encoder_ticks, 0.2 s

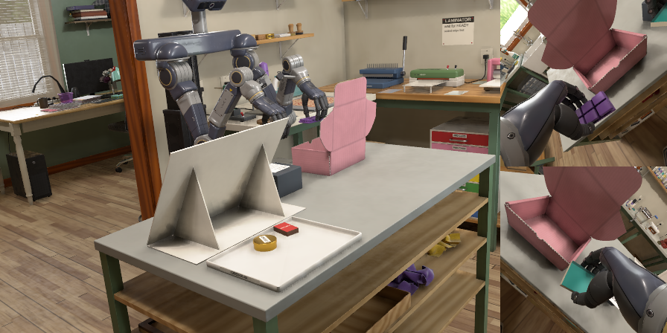R joints -2 31 -7 113 3 -107 3, 484 -135 989, 0 0 -100, 99 15 0, 53, tips 15 12 124, 21 80 126, 4 81 125, -13 81 121, -28 77 109. L joints 27 32 -35 121 20 -108 11, 449 158 993, 0 0 -100, -98 20 0, 41, tips 15 -18 124, 21 -74 125, 4 -73 125, -13 -72 121, -27 -69 109. Torso joints 589. Base. Camera 1595 -1578 1385, -63 73 -27, 77 63 -9
2022,2400,1964,3339,2086,830,2085,53,15,12,124,21,80,126,4,81,125,-13,81,121,-28,77,109,2353,2413,1655,3426,2276,815,2172,41,15,-18,124,21,-74,125,4,-73,125,-13,-72,121,-27,-69,109,589,0,0,2048

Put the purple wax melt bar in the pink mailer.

1945,2473,1934,3181,2013,904,2205,38,15,31,122,21,72,125,5,75,124,-12,78,122,-28,77,109,2353,2413,1655,3427,2276,815,2173,26,14,-30,122,21,-69,124,4,-68,124,-13,-70,121,-27,-69,109,589,0,0,2048
